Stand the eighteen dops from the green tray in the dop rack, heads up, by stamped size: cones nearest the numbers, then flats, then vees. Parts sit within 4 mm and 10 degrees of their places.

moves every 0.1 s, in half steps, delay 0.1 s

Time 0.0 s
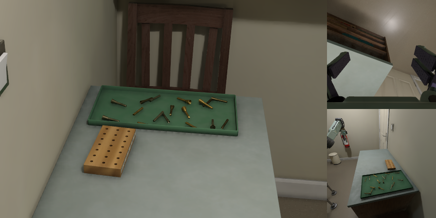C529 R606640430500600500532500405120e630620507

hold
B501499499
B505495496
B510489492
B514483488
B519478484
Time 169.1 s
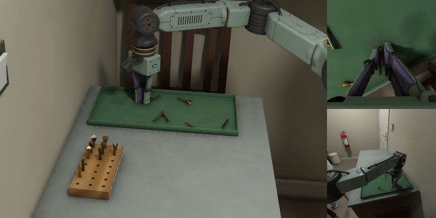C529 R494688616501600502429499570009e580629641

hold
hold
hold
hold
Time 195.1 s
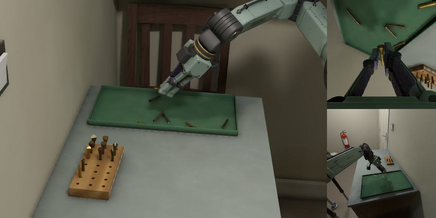C529 R509668593440579511530535411011e609621651

R484498474520470511500e493496497
R481498473520470513500e491496497
R483498470520470513500e489496498
R483496470522470511500
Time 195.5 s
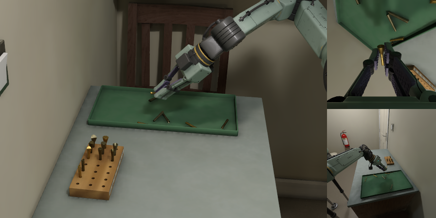C529 R506668587431572508544551426011e606620650

R483496470522470511500
R483498470520472513500
R483500470520472513500
R483500468522472513500
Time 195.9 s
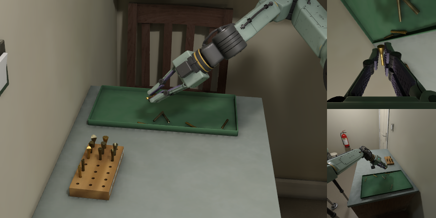C529 R502667580424565504553566447011e603620649

R481500469522472513500
R481500471522472513500
R481500469520472513500e485490492
R483498468522474513500e483490493
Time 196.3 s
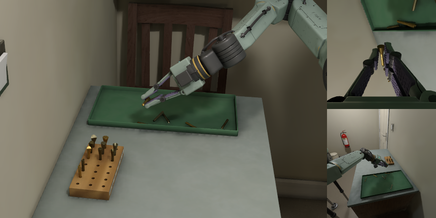C529 R498667574418557497555578471011e599618648

R485496470522474513500e485494494
R485498470523474515500e487498494
R483498470523474515500e487498494
R481500473523474515500e487502496
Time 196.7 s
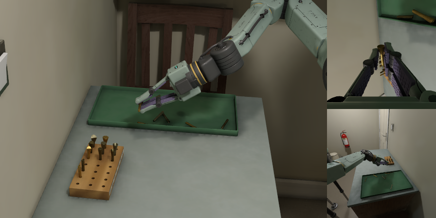C529 R494667567414550490551586495011e596618646

R481498473523474516500e485502496
R485500472523474516500e485504496
R485500472523476516500e487504496
R485500472523476518500e485506494
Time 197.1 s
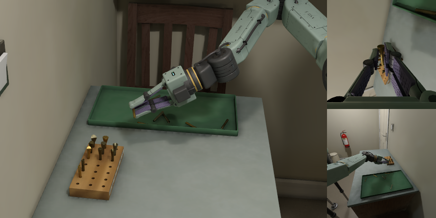C529 R490666561411542481539590520011e592618645

R485498472523478518500
R485498472523478518500
R488500474524478520500
R488500478524480520500
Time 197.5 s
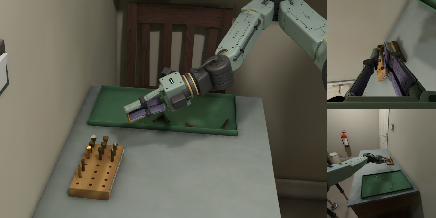C529 R487666555410534473521589541011e589620644

R489500480526480520500
R488498478526482520500
R491498481524484520500
R491498483526484522500
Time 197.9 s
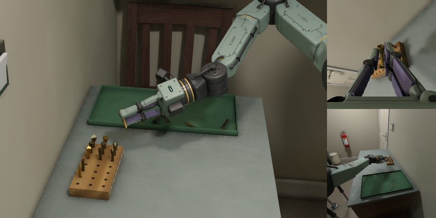C529 R484666550410526466501581558011e586622643

R491500483526484522500
R491502481526486522500
R491504483528486524500
R492506489530488521500
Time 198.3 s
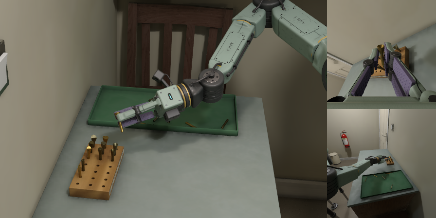C529 R482666546410518460481566572011e583624642

R494506491530490519500
R495508493532492519500
R495508495533494517500
R497508496533496515500e481462481
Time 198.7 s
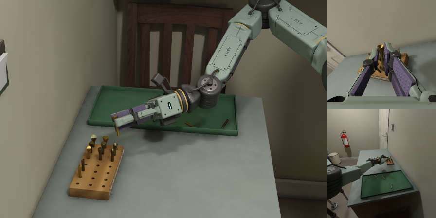C529 R481668545411514458468544584011e580621640

R499508496533496515500e482462479
R500510498533494515500e485468480
R500512500533494515500
R500520502522496511500
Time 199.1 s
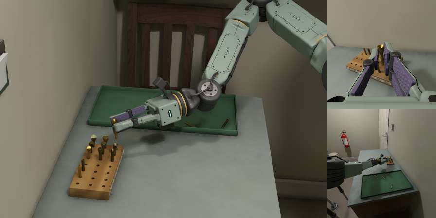C529 R481670544411515458460518590011e576614636

R500532502
R500530500
R500522500
R500512500
